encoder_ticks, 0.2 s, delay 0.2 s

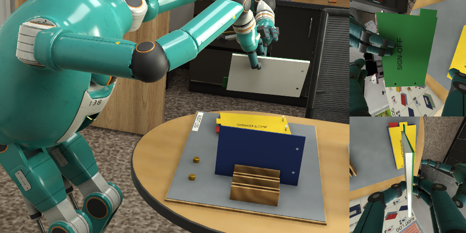R joints 117 34 -54 82 89 -75 -33, 565 132 1010, 17 57 -80, -33 80 50, 1, tips 0 -9 144, 12 10 146, -12 10 146. L joints 89 96 -57 102 -34 46 123, 564 217 995, 33 -80 -50, -20 46 -87, 126, tips 0 90 135, 12 -89 137, -12 -89 137. Torso joints 367. Base. Camera 971 -1397 1521, -36 84 -40, 91 42 6
3374,2439,1439,2976,3060,1196,1669,1,0,-9,144,12,10,146,-12,10,146,3064,3141,1399,3214,1665,2568,3445,126,0,90,135,12,-89,137,-12,-89,137,367,0,0,2048

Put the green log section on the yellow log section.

3374,2439,1440,2977,3060,1196,1669,0,0,20,125,12,-17,132,-12,-16,131,3055,3132,1400,3211,1675,2558,3432,126,0,91,135,12,-89,137,-12,-89,137,367,0,0,2048
